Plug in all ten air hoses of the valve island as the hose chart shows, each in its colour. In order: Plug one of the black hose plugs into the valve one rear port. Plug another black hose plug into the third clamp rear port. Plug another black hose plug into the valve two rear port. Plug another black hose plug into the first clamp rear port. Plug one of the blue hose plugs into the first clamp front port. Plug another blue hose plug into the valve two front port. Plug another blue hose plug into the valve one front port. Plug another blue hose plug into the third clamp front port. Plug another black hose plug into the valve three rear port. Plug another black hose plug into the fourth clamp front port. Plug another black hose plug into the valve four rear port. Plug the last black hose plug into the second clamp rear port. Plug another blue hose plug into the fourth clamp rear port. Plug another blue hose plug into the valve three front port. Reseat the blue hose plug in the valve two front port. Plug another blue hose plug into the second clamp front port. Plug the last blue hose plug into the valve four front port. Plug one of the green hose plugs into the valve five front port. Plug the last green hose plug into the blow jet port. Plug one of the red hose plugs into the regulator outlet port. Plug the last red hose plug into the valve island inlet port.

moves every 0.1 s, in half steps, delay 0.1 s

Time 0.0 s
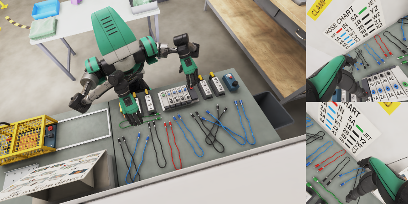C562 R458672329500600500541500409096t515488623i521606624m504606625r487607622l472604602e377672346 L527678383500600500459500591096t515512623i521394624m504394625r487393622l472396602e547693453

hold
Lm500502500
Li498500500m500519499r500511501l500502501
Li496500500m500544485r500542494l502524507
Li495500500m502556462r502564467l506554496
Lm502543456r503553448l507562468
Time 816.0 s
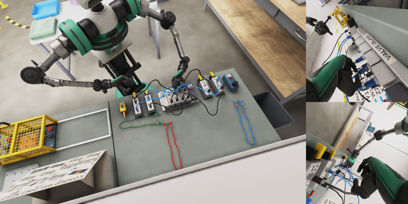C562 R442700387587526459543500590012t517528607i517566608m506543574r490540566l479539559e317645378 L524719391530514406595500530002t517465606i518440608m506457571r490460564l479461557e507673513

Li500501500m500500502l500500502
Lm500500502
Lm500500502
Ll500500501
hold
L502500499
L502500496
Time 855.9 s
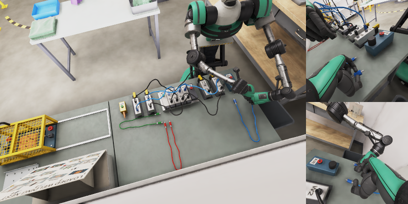C562 R617715374498597525600500507012t517528607i517566608m506543574r490540566l479539559e551684426 L644737377501597525600500497003t518466606i518442608m507455563r490456555l478458550e681690442

R519590489 L521490510
R515582494 L520492511
R512570496 L516494509
R509550499 L515496507
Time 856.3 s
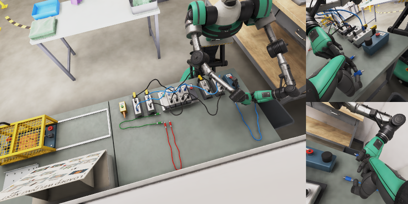C562 R621732372498597525600500507012t517528607i517566608m506543574r490540566l479539559e558686428 L649736379501597525600500497003t518466606i518442608m507455563r490456555l478458550e685691444

R507534500 L508496504
R503516501 L505496504
R500506500
hold
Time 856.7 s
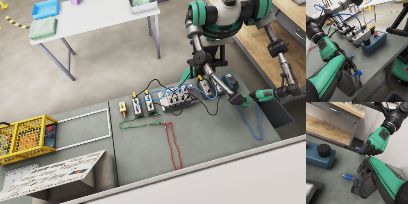C562 R622738371498597524600500507012t517528607i517566608m506543574r490540566l479539559e560687428 L650735379501597526600500497003t518466606i518442608m507455563r490456555l478458550e686691444

L498500501
hold
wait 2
R499502503
R499504506500496500500
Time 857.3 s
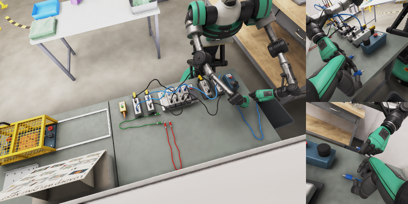C562 R622738371498597524600500506012t517528607i517566608m506543574r490540566l479539559e560687428 L650735380501597526600500497003t518466606i518442608m507455563r490456555l478458550e686691444

R498506508502494499500
R498508508503492501500
R498508508503492501500
R498508508501492502500
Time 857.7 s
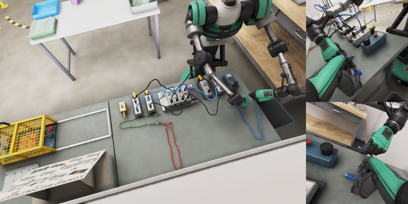C562 R621740373497597525599500511012t517528607i517566608m506543574r490540566l479539559e561687428 L650735380501597526600500497003t518466606i518442608m507455563r490456555l478458550e686691444

R497506509500494500500
R497508509502494499500
R497508509503492501500
R497508509503492501500
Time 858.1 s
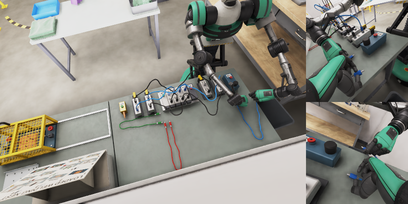C562 R621742375496596526599500516012t517528607i517566608m506543574r490540566l479539559e562687428 L650735380501597526600500497003t518466606i518442608m507455563r490456555l478458550e686691444

R498506508503492501500e502494496
R497508507502494499500
R498508504500496500500e503494498
R499510503
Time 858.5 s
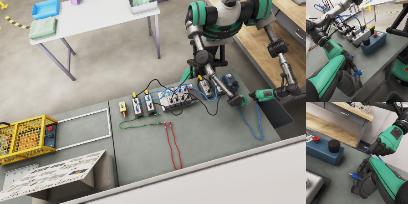C562 R620744376495596527598500520012t517528607i517566608m506543574r490540566l479539559e563686428 L650735379501597526600500497003t518466606i518442608m507455563r490456555l478458550e686692444

R501510502
R501510502
hold
hold
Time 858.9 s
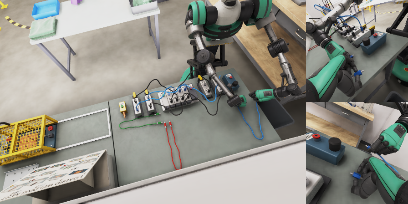C562 R620745376495596527598500521012t517528607i517566608m506543574r490540566l479539559e564685428 L650735380501597526600500497003t518466606i518442608m507455563r490456555l478458550e686692444

hold
hold
R496500501t501505499i501496500
R494500499i501495500
R494500499
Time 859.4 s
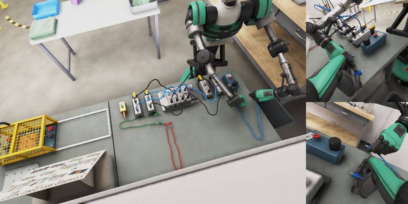C562 R620746376495596527598500521007t518531606i518563608m506543574r490540566l479539559e564686428 L650735380501597526600500497003t518466606i518442608m507455563r490456555l478458550e686692444

Rt500502500i500495500
Ri500495500
Rt500501500i500499500
Rt500503498i501495497m500500499r500500499l500500499
Rt501510494i502490493m500500497r500500497l500500497
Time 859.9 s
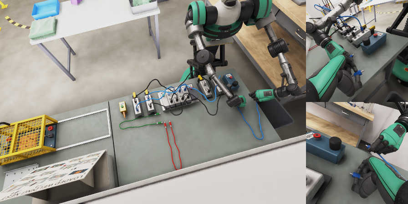C562 R619745376495596527598500521004t518533606i518560608m506543574r490540566l479539559e564685428 L650735380501597526600500497003t518466606i518442608m507455563r490456555l478458550e686692444

Rt502514492i503485491l501500497
Rt502512493i503488493m500500497r500500497
Rt501514493i503485492m500500497r500500497l501501497
Rt501515492m500500497r500500497
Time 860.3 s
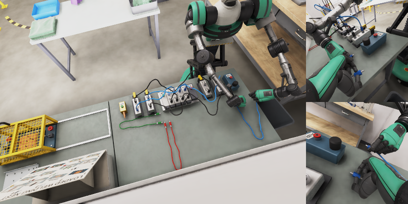C562 R619745376495596527598500521002t519534605i522558607m506543571r490540563l479539556e564685428 L650735380501597526600500497003t518466606i518442608m507455563r490456555l478458550e686692444

Rt501514493i499486493m500500497r500500497
Rt501510495i500490495m500500497r500500497l500500498
Rt500506497i501493496m500500497l500500498
Rt501508496i502492495m500500497r500501497l500500498
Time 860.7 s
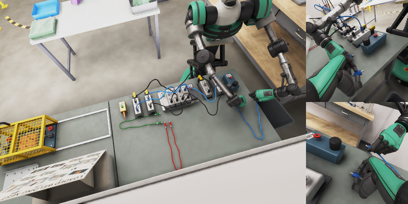C562 R620745376495596527598500521001t518534606i518558608m506543567r490540559l479540553e564685428 L650735380501597526600500497003t518466606i518442608m507455563r490456555l478458550e686692444

Rt501510495i502490494m500500497l500501498
Rt501511495i502489494m500501498
Rt501512494i503488494r499501499
R500490500t501514492i503486492m500502499l500501500e488496496 L500490500
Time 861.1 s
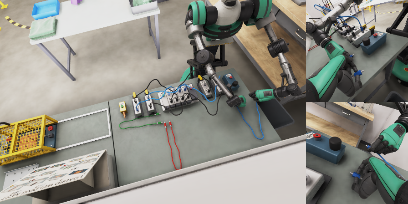C562 R619745376495596527598500521002t518534606i518558607m506544563r491541557l479541551e564685428 L650735380501597526600500497003t518466606i518442608m507455563r490456555l478458550e686692444

R500472500t501516491i502485490m500501499r499501499 L500476500i502508495r500500501l501500501
R500448500t502514492i499486492r500501499 L500458500
R501424502t501509495i500490495l500501499 L500442500
R499412503t501506497i501493496r500501499 L501432502498498501500e516478499
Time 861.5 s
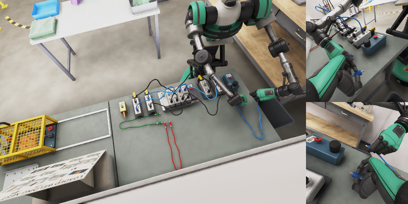C562 R620739376495596527598500521002t518534606i518558608m506545562r490542556l478542551e559684427 L650729379501597526600500497003t518466606i519442608m507455563r490457556l478458551e687690444

R499408503t501507497i502492496r500501499 L502430503496494501500
R498410501500500500500 L505430507494492499500
R498410501497500499500 L507430510494492499500
R491410501494502499500t500507496 L511430512496494501500
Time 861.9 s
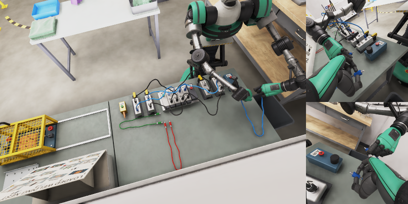C562 R619720376495596526598500521002t519534606i519558608m506545562r490543555l478542550e554679425 L651716380500597522600500501003t518466606i519442608m507455563r490457556l478458551e692687445

R482412505492502498500e457478494 L512432514496494501500
R475420505489502498500 L513436515496494501500
R472432505492502498500 L511444516494494499500e526482509
R476446504494502499500t500506497i500493496 L509456513
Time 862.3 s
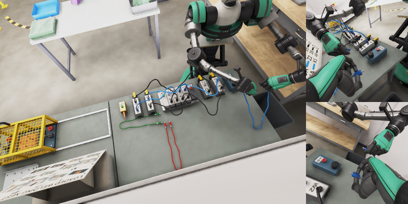C562 R616705376496598520598500519002t518534606i519558608m506545562r490543555l478542550e547676424 L653704382499598519600500505003t518466606i519442608m507455563r490457556l478458551e695685446

R481462504496502501500 L507468510497496499500e522480507
R488480504497500499500i501493496 L503482505
hold
hold
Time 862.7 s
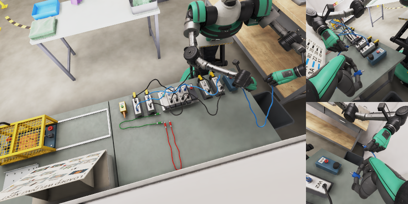C562 R612697377497599517598500518002t518534606i518558608m506545562r490543555l478542550e542675424 L654697384499599517600500508003t518466606i519442608m507455563r490457556l478458551e699681448

hold
hold
hold
hold
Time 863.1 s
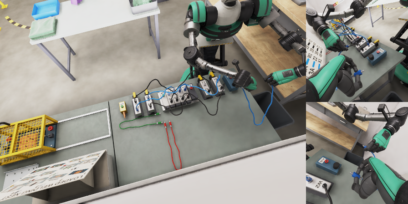C562 R612697377497598517598500519002t518534606i519558608m506545562r490543555l478542550e543675424 L654697384499599517600500508003t518466606i519442608m507455563r490457556l478458551e699681448

hold
hold
hold
hold
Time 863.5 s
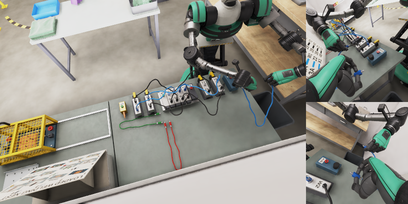C562 R612697377497598517598500519002t518534606i519558608m506545562r490543555l478542550e543675424 L654697384499599517600500508003t518466606i519442608m507455563r490457556l478458551e699682448

hold
hold
hold
hold
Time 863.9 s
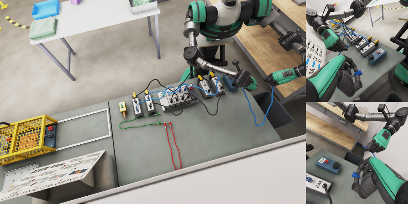C562 R612697377497598517598500519002t518534606i519558608m506545562r490543555l478542550e543675424 L654697384499599517600500508003t518466606i519442608m507455563r490457556l478458551e699682448

hold
R498492501 L499492503
R499480503e509492506 L499480503e491488501
R499462503e518478512 L499464503e485474503
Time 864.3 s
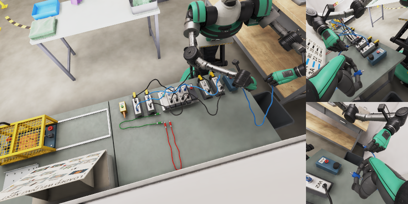C562 R612696377497598517598500519002t518534606i519558608m506545562r490543555l478542550e543674424 L654696384499599517600500508003t518466606i519442608m507455563r490457556l478458551e699681448

R501450504497500499500e525464515 L499450503e481460504
R499444503e524456513 L501442504e480454502
R499446503e521452512 L498444501e481452501
R500452500e520450511 L500454500e483454504
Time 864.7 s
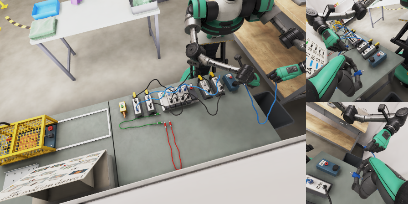C562 R612686377497599516598500518002t518534606i519558608m506545562r490543555l478542550e548666427 L654685385499599517600500508003t518466606i519442608m507455563r490457556l478458551e695672448

R499458498e518452512 L501460497499500498500e486454505
R500458500e517450510 L500458500e487454506
R500454500e515448511 L498454501e486452505
R500454500e517446510 L499452503e488450504
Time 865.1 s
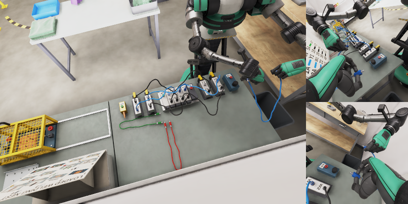C562 R612677377497599516598500518002t518534606i519558608m506545562r490543555l478542550e551656429 L654677384499599517600500508003t518466606i519442608m507455563r490457556l478458551e692662449

R500456500e517448510 L500454500e488450504
R500458500e514450510 L500456500e487452502
R500456500e516450509 L501458497e487454502
R500460500501500502500e516452509 L499462498e487456502
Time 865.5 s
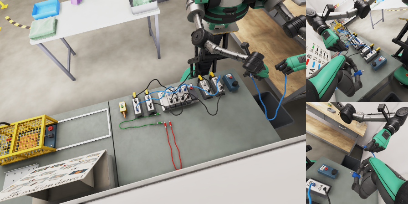C562 R612668377497599516598500519002t518534606i519558608m506545562r490543555l478542550e554645431 L654667385499599517600500508003t518466606i519442608m507455563r490457556l478458551e689652449

R500472500e514460510 L500474500501500502500e488464504
hold
hold
hold
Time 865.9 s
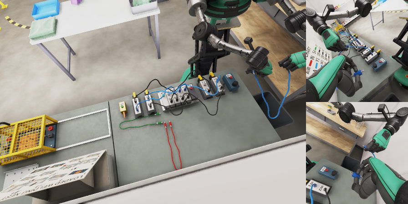C562 R612663377496599516598501519002t518534606i519558608m506545562r490543555l478542550e556640432 L654663384498599517600500508003t518466606i519442608m507455563r490457556l478458551e688648450

L499496498
hold
hold
hold
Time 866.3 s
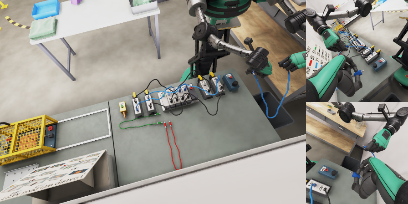C562 R612663377496599517598501519002t518534606i519558608m506545562r490543555l478542550e556640432 L654663384498599517600500508003t518466606i519442608m507455563r490457556l478458551e688648450

hold
hold
R500496500493506500500 L501496502497496495500
R499494503487512502500e468524503 L499494503490490490500e524502513
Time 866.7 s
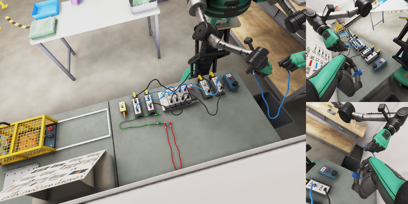C562 R612663377496599516598501518002t518534606i519558608m506545562r490543555l478542550e555641432 L654663384498599517600500508003t518466606i519442608m507455563r490457556l478458551e688648450

R496492505479518505500e450528505 L498490504484484484500e539500521
R497490507475520505500e443524506 L495488506479482483500e544498525
R497490507470522506500 L496488508476480480500
R495490506470524506500 L497488507476480480500
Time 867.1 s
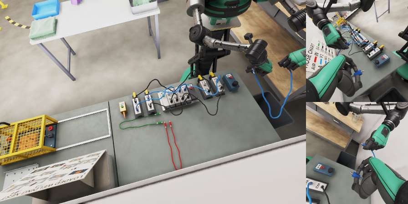C562 R612662377494600502600506506002t518534606i519558608m506545562r490543555l478542550e545646433 L654662384508599506598491519003t518466606i519442608m507455563r490457556l478458551e696648454

R493488505472524505500 L496486505477478482500
R493486505472524505500t501506497 L495488503477480482500
R493488505470522506500t501508496i501491494 L496488505478480479500
R492488506470522506500t501507497i501492495 L496488505478480479500
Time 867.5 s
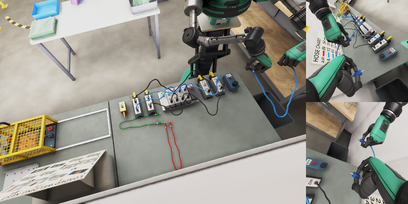C562 R611660377489598483599509487002t518534606i519558608m506545562r490543555l478542550e538651435 L654660385522597492592482535003t518466606i519442608m507455563r490457556l478458551e699649458

R492488506470522506500t501509496i502491494 L496488505478478479500
R491486504470524506500t501506497i502493496e484514509 L493488505476480480500
R492488503470524506500t501508496i502492495 L493486505476480480500t502493497
R491488501470524506500t501507496 L496486505476480480500
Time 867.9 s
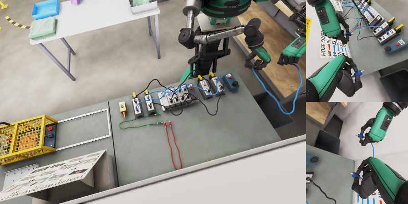C562 R608657377481592465595509470002t518534606i519558608m506545562r490543555l478542550e534653437 L653657385538591482582476551003t518466606i519442608m507455563r490457556l478458551e701649459

R490486502470522506500t501506497i501493496 L496486505475486481500
R488486504469520507500 L495488506471492483500
R486486505466514507500 L493488507468498486500
R486486505464506508500t501508496i501492495 L492488506466502487500
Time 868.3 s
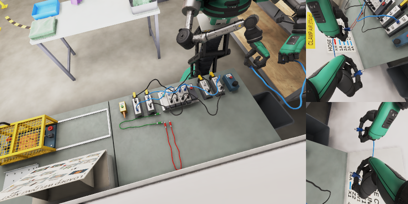C562 R606654377471582450589504455002t519534606i519558608m506545562r490543555l478542550e530654438 L653654386551581470574476563003t519466606i519442608m507455563r490457556l478458551e703649461

R482486505464502508500t501507497i501493496 L489486505466504487500
R479484505463500506500 L488484504466504487500
R475484503463500506500 L485484503465502485500
R472482502463500506500 L485484503465502485500e502514510
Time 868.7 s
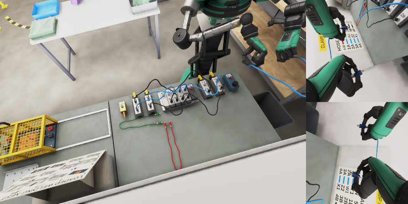C562 R602651377467565432588496453002t519534606i520558608m506545562r490543555l478542550e523656442 L651651386557566451574485566003t519466606i519443608m507455563r490457556l478458551e706650463

R471482503461500507500 L482486503466504487500
R471482503461500507500 L484488501466504487500
R470486502461500507500t500507496 L484490501465504488500t501493497
R468486500463500506500 L484490501465504488500
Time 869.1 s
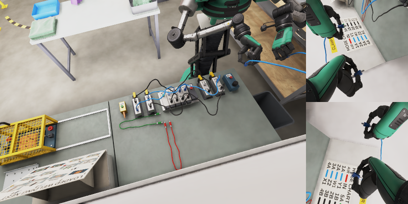C562 R596646377464543417589488456002t519534606i520558608m506545562r490543555l478542550e514658447 L648648385561547437574493567003t519466606i519443608m507455563r490457556l478458551e706653466

R470488502463500506500 L484490501469510487500t501492496i501508495
R470490502463498506500i500494496 L486490500473516489500t501493497i501507496
R468492503468488510500 L488492501479524490500
R468492503476478512500t501508496i501492496 L487492499481530494500t501492496i501508495
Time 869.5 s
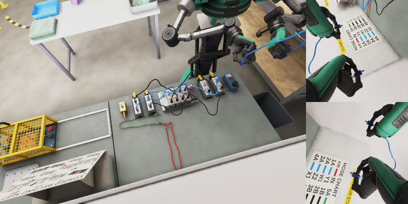C562 R590643377464519409590481461002t518534606i519558607m506545562r490543555l478542550e505659454 L645645385558528424579501561003t519466606i519443608m507455563r490457556l478458551e710654470

R464490501482472513500i501493496 L487492499483532493500
R462492502482470513500 L487492499483532493500
R460492501483468514500 L487492499483532493500
R460492501485468513500t501509495i502491495 L486494497484532494500t501490495i502509494
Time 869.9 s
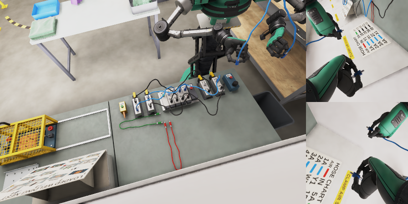C562 R583641377482504402597485481002t519534606i518558607m506545562r490543555l478542550e491651465 L642643384541516410591502542003t519466606i518443608m507455563r490457556l478458551e716652477

R458494500485468513500t501511494i502490494 L485494496484532494500t501488494i502511493
R458496500485468513500t501513493i502489493 L487496495484532494500t501487493i503512492
R463496499487470514500t501514492i502487492 L488496496485530493500t501485492i503514491
R468498500491476511500t501516491i503486492 L489496495487526495500t501487493i503512493
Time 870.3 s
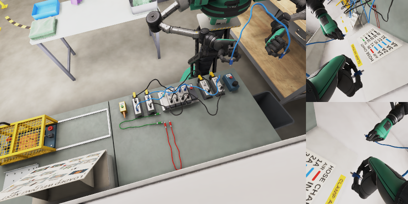C562 R576640377504492400600494504002t519534606i518558607m506545562r490543555l478542550e482644476 L638642383521503402598502521003t519466606i518443608m507455563r490457556l478458551e720650483

R477498499493482507500t501514492i502487493 L492498496491518497500t501488494i502511493r500500499
R483500500493488505500t501512493i499488493 L493498497493512497500t501490494i502510494
Rt501508496i499493496 Lt500493496i501507496l500500499
R497500499498498501500t501507496
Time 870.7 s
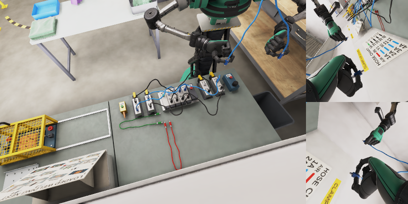C562 R572639377515488402599499516002t518534607i524557608m506545562r490543555l478542550e481646480 L636641382510497401599500510003t519466606i518443608m507455563r490457556l478458551e721650484

hold
Rt502507496i499494497
hold
hold
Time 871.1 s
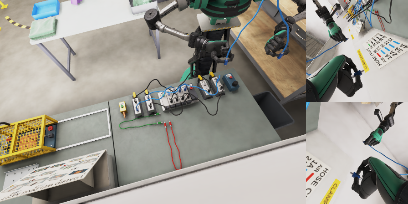C562 R572639377516488402599500516002t518534607i518557607m506545562r490543555l478542550e482647480 L636641382509497400600500509003t519466606i518443608m507455563r490457555l478458550e721650484

L500500500
hold
hold
hold
